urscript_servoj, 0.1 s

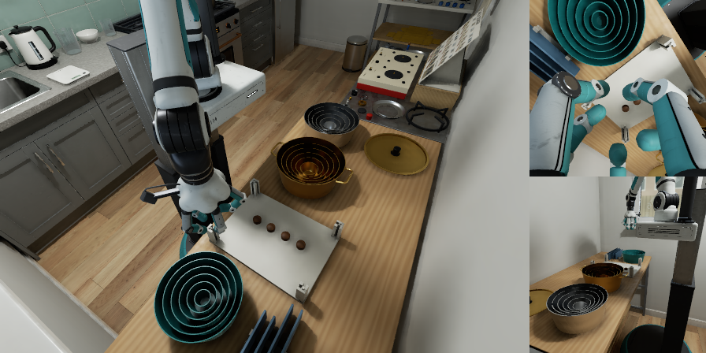R joints 41 15 119 0 46 -131, 399 -293 338, 0 0 -100, 0 100 0, 39, tips 0 -28 146, 21 -7 147, 16 22 108, -16 22 108, -21 -7 147. Torso joints 884. Base. Camera 706 -472 835, -43 52 -74, 79 61 -3
servoj([0.7132, 0.2622, 2.0735, -0.0009, 0.8066, -2.2836])
rq_move(192)
set_thumb([0.000, -0.028, 0.146])
set_index([0.021, -0.007, 0.147])
set_middle([0.016, 0.022, 0.108])
set_ring([-0.016, 0.022, 0.108])
set_little([-0.021, -0.007, 0.147])
set_torso([0.884])
set_base([0.000, 0.000, 0.0000])

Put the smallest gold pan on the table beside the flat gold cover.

servoj([0.7131, 0.2608, 2.0734, -0.0008, 0.8080, -2.2834])
set_thumb([0.000, -0.028, 0.147])
set_middle([0.016, 0.022, 0.109])
set_torso([0.879])
